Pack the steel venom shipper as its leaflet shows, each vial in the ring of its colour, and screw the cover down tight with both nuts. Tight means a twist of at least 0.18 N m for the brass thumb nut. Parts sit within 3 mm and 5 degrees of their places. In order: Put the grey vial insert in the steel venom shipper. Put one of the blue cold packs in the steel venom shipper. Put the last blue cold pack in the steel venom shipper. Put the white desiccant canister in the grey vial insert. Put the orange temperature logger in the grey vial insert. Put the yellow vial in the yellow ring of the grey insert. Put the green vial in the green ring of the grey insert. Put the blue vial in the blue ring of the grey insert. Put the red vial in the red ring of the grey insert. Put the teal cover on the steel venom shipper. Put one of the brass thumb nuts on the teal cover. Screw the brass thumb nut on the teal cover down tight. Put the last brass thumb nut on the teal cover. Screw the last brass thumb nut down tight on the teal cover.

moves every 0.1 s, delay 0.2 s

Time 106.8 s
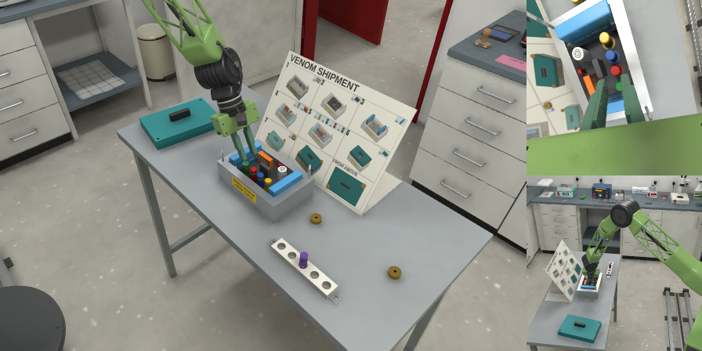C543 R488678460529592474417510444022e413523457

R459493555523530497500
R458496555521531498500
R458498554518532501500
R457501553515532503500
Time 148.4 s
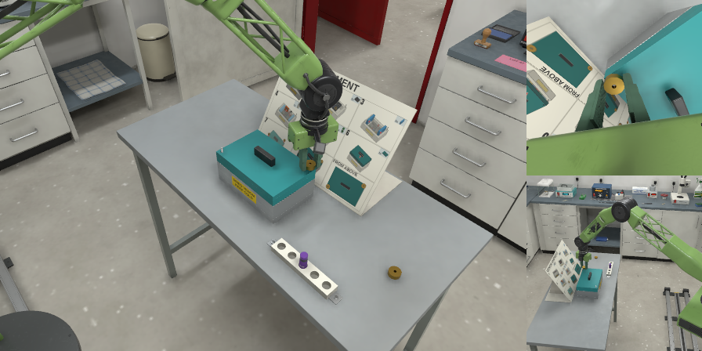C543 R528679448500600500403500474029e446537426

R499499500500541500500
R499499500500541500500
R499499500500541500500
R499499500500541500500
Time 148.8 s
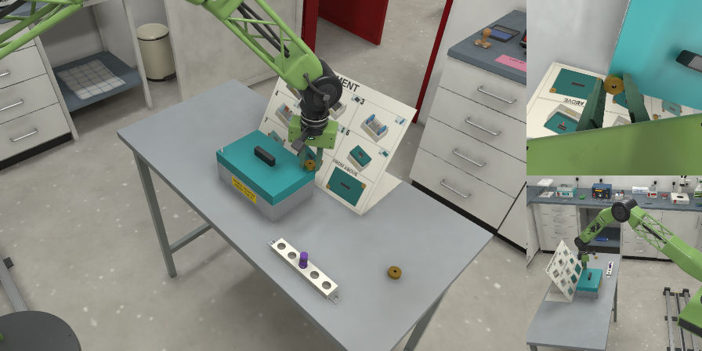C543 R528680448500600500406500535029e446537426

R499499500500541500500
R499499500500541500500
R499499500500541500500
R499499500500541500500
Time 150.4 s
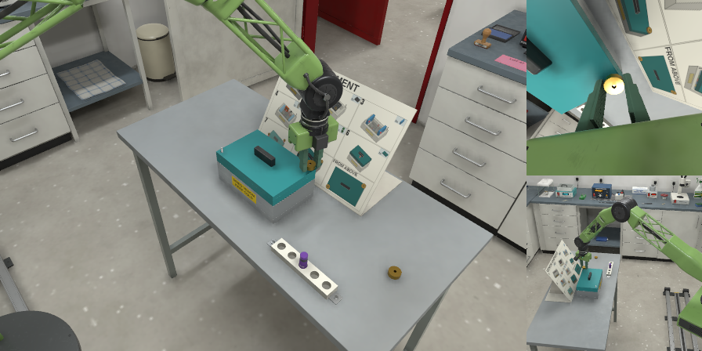C543 R528680448500600500594500534029e446538426

R499499501500541500500
R499499501500541500500
R500499501500541499500
R500499501500541499500
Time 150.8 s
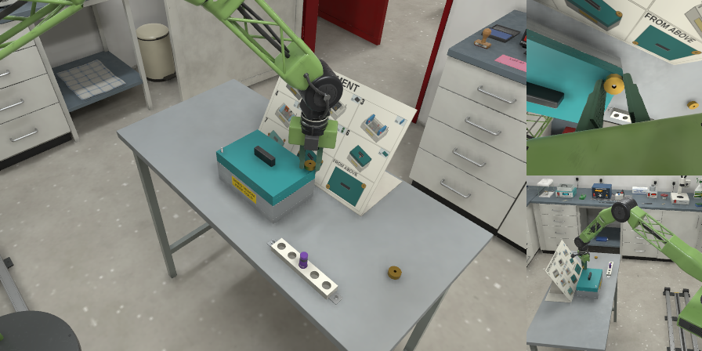C543 R528680448500600500597500474029e446538426

R500499501500538500500
R500499501500529500500
R500499501500519500500
R500499501500509500500
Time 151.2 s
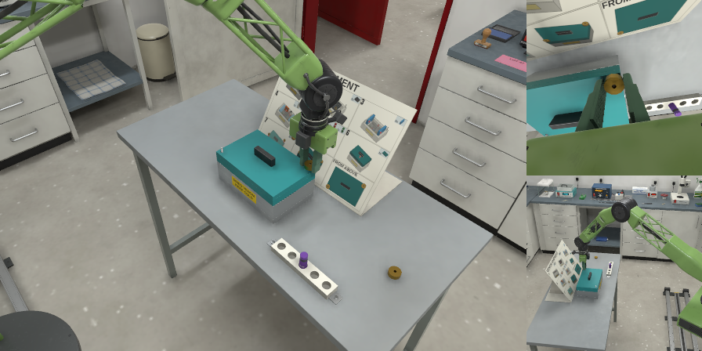C543 R528680448500600500565500424029e446538426

hold
hold
R500499501500499500515
R500500501500496500508
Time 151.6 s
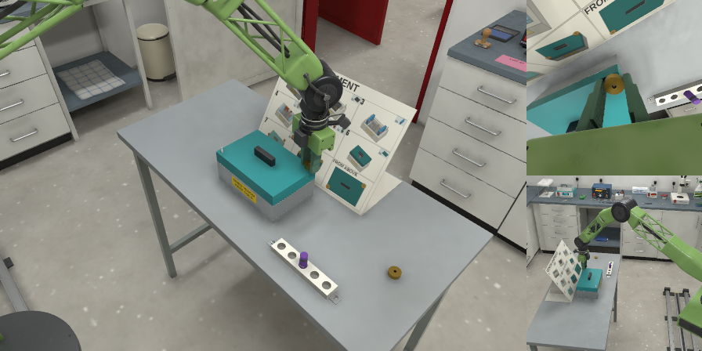C543 R528680448500600500551500414029e446538426

R500500500500490500500
R500501500500483500500
R500500500500472500500
R500500500500463500500
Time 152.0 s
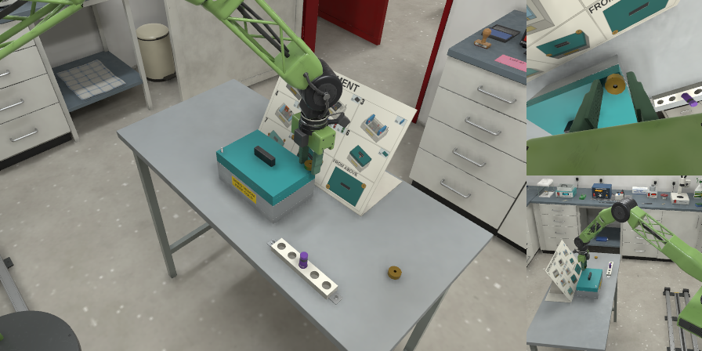C543 R528680448500600500557500418037e446538426

R500500500501460500500
R500500500501459500500
R500500500500459500500
R500500500500459500500
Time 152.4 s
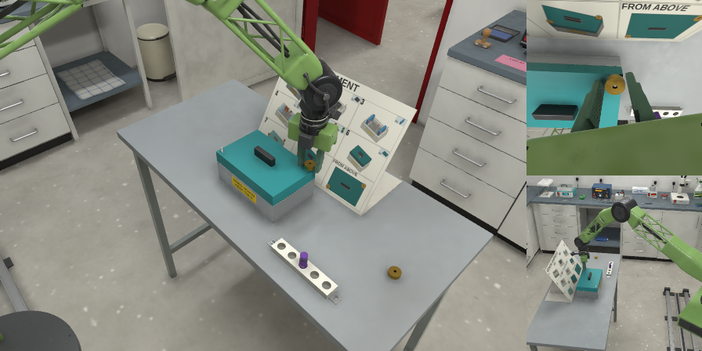C543 R528680448500600500589500454037e446538426

R500500500500459500500
R500500500500459500500
R500500500500459500500
R500500500500459500500
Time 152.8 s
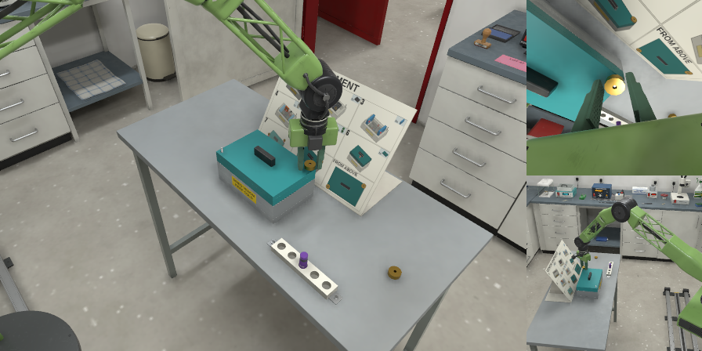C543 R528680448500600500599500514037e446538426

R500500500500460500500
R500500500500460500500
R500500500500459500500
R500500500500459500500
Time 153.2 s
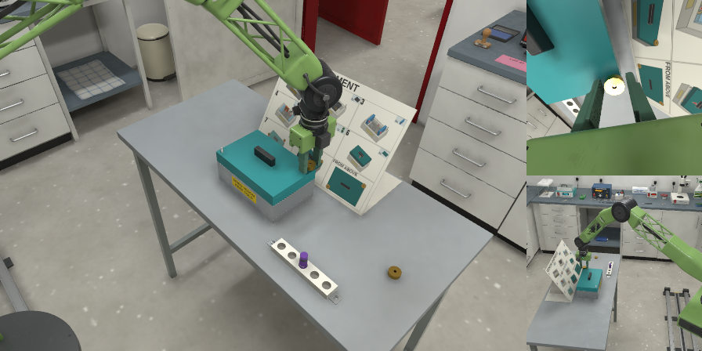C543 R528680448500600500573500568037e446538426

R500500500500459500500
R500500500500459500500
R500500500500459500500
R500500500500459500500
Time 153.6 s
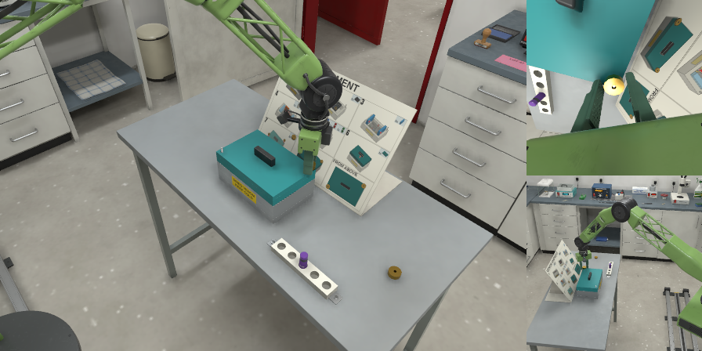C543 R528680448500600500521500598037e446538426

R500500500500459500500
R500500500500459500500
R500500500499459500500
R500500500499459500500
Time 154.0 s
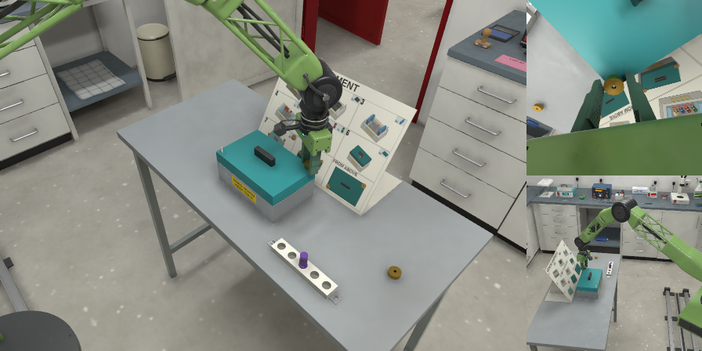C543 R528680448500600500461500592037e446538426

R500500500500459500500
R500500500500460500500
R500500500500460500500
R500500500500459500500
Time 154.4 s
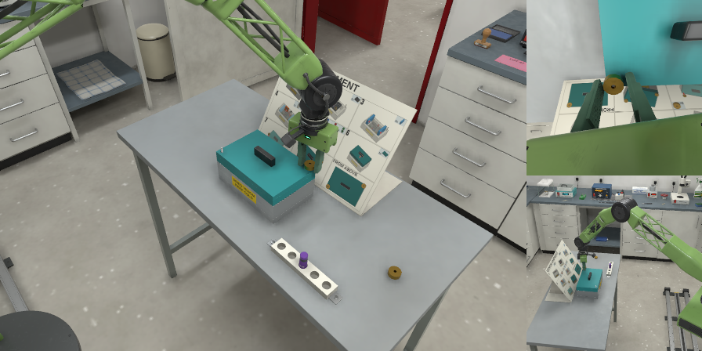C543 R528680448500600500415500553037e446538426

R500500500500459500500
R500499500500459500500
R500500500500459500500
R500500500500459500500
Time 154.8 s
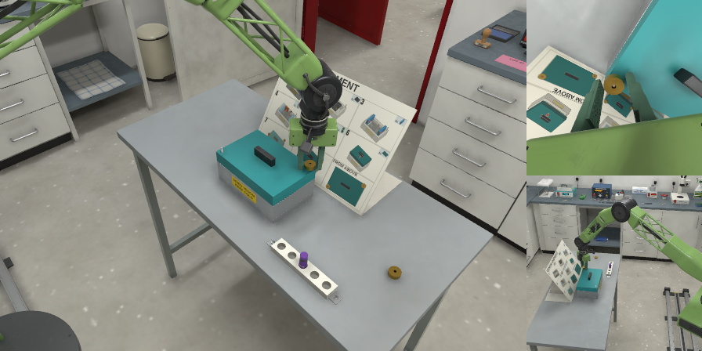C543 R528680448500600500400500495037e446538426

R500500500500459500500
R500500500500459500500
R500500500500459500500
R500500500500459500500
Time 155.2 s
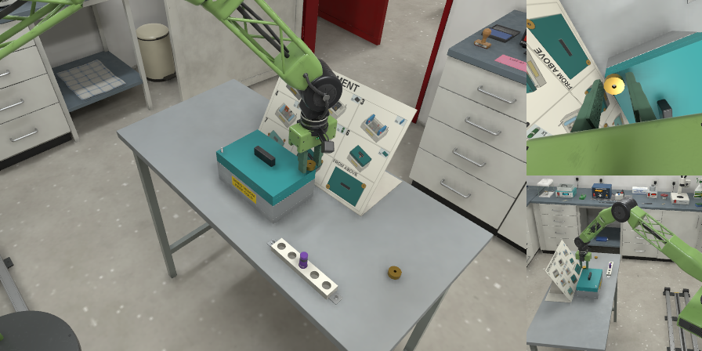C543 R528680448500600500421500438037e446537426

R500500500500459500500
R500500500500463500500
R500500500500471500500
R500500500500481500500
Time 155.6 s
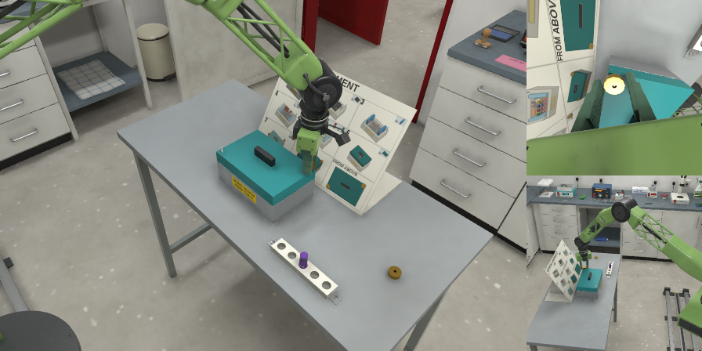C543 R528680448500600500478500403037e446538426

R500500500500491500500
hold
hold
R500500500500502500463
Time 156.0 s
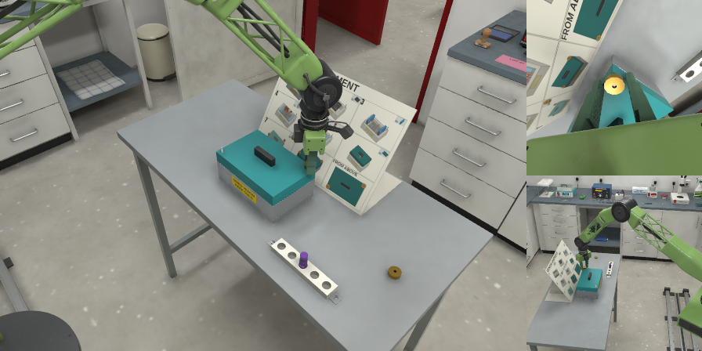C543 R528680448500600500502500400037e446538426

R500500500500504500500
R500500500500510500500
R500500500500517500500
R500499500500527500500
